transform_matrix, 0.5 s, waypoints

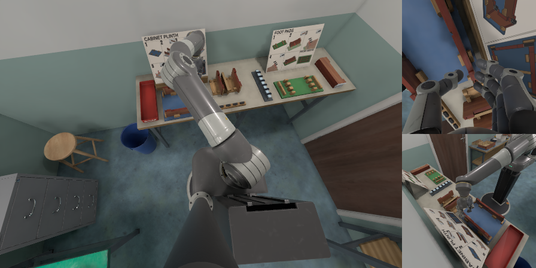R 756 151 143, 7 4 -100, 95 -29 6, 24, tips 0 -24 176, 30 23 178, 0 23 178, -30 22 178. Base. Camera -3 153 904, 37 -2 -93, -6 -100 0
matrix: 0.290 0.954 0.070 0.756 0.955 -0.294 0.041 0.151 0.060 0.055 -0.997 0.143; gripper: 0.024; thumb: 0.000 -0.024 0.176; index: 0.030 0.023 0.178; middle: 0.000 0.023 0.178; ring: -0.030 0.022 0.178
base: 0.000 0.000 0.000

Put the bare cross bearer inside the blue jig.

matrix: 0.761 0.649 -0.002 0.771 0.646 -0.757 0.099 0.027 0.063 -0.076 -0.995 0.140; thumb: 0.000 -0.025 0.176; index: 0.030 0.022 0.178
